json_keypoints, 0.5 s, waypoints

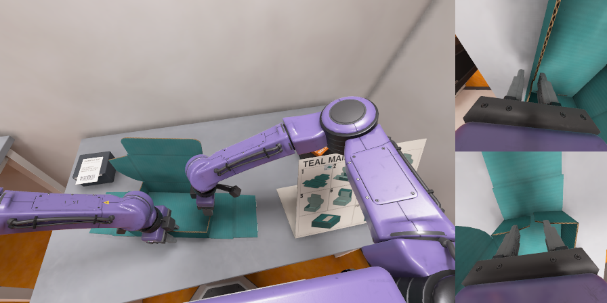R 395 9 90, 1 0 -100, -99 16 -1, 49. L 327 136 59, -4 -24 -97, 98 -18 0, 30. Base. Head -9 53. Camera 121 -12 737, 60 -9 -80, -16 -99 0
{"right": {"points": [394.3, 9.0, 209.8, 429.3, 3.1, 90.0, 360.9, 14.5, 89.6]}, "left": {"points": [331.9, 164.6, 175.0, 351.4, 131.4, 58.6, 302.3, 140.2, 58.6]}, "base": [0.0, 0.0, 0.000], "head": [-0.157, 0.924]}

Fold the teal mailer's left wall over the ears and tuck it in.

{"right": {"points": [396.1, 8.8, 203.0, 430.9, 2.3, 83.0, 361.5, 14.5, 82.9]}, "left": {"points": [336.1, 164.8, 228.2, 355.5, 131.6, 111.8, 306.4, 140.4, 111.8]}, "base": [0.0, 0.0, 0.001]}
